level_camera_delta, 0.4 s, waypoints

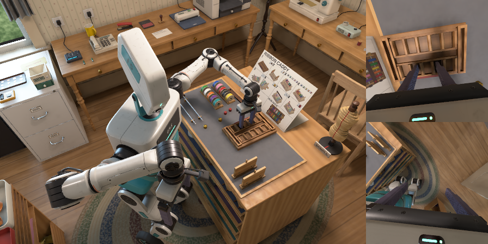R -63 796 369, 0 100 0, -41 0 -91, 128. L 293 1158 995, 0 100 0, -90 1 -44, 57. Base. Camera 1212, -4 75 66, 100 6 0

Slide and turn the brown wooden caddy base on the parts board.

L495500498500499500478 B500500500
